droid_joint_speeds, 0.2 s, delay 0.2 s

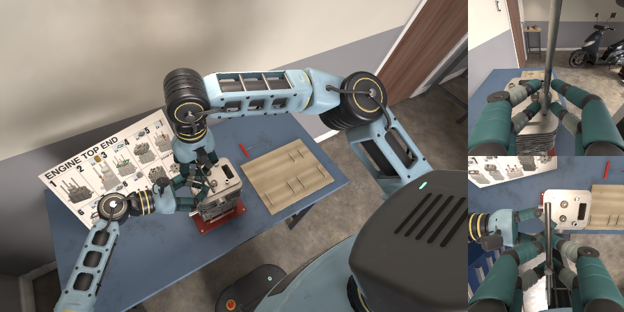R joints 118 -6 -92 67 -63 96 -16, 421 103 422, 0 0 -100, 1 -100 0, 0, tips 18 3 126, 19 9 132, -19 8 132, -19 3 125. L joints 40 62 -50 106 -40 60 -171, 422 97 299, -10 -96 -26, -100 10 0, 11, tips 19 14 131, 19 -13 131, -19 -15 131, -19 13 131. Torso joints 774. Base. Camera 144 194 923, 44 -31 -84, -50 -86 6

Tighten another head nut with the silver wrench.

[0.00, 0.00, 0.00, 0.00, 0.00, 0.00, 0.00, 1.00, 0.000, 0.000, 0.000, 0.000, 0.000, 0.000, 0.000, 0.000, 0.000, 0.000, 0.000, 0.000, -0.01, 0.00, 0.00, 0.01, 0.00, 0.00, 0.00, 0.90, 0.000, 0.000, 0.000, 0.000, 0.000, 0.000, 0.000, 0.000, 0.000, 0.000, 0.000, 0.000, 0.000, 0.000, 0.000, 0.00]
